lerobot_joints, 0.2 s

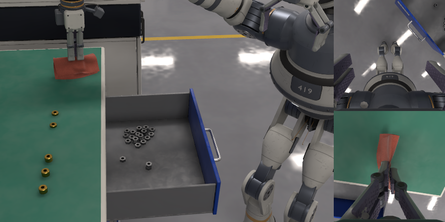R joints 156 33 -24 38 -2 -84 -4, 453 -565 277, 4 -3 -100, -58 -82 0, 2. L joints 164 9 93 75 -42 -110 76, 305 3 458, 0 0 -100, 0 -100 0, 120. Torso joints 372. Camera 1182 328 902, -64 -49 -59, -62 79 2
{"right_j1.pos": 156.5, "right_j2.pos": 32.7, "right_j3.pos": -23.7, "right_j4.pos": 38.3, "right_j5.pos": -2.3, "right_j6.pos": -84.2, "right_j7.pos": -4.2, "right_grip.pos": 1, "left_j1.pos": 164.0, "left_j2.pos": 8.9, "left_j3.pos": 92.9, "left_j4.pos": 74.9, "left_j5.pos": -42.0, "left_j6.pos": -110.1, "left_j7.pos": 76.5, "left_grip.pos": 100, "t1.pos": 372.1}

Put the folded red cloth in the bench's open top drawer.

{"right_j1.pos": 163.0, "right_j2.pos": 25.8, "right_j3.pos": -24.7, "right_j4.pos": 49.9, "right_j5.pos": -1.7, "right_j6.pos": -80.9, "right_j7.pos": 2.6, "right_grip.pos": 0, "left_j1.pos": 164.0, "left_j2.pos": 9.0, "left_j3.pos": 92.9, "left_j4.pos": 75.1, "left_j5.pos": -42.0, "left_j6.pos": -110.0, "left_j7.pos": 76.5, "left_grip.pos": 100, "t1.pos": 372.1}
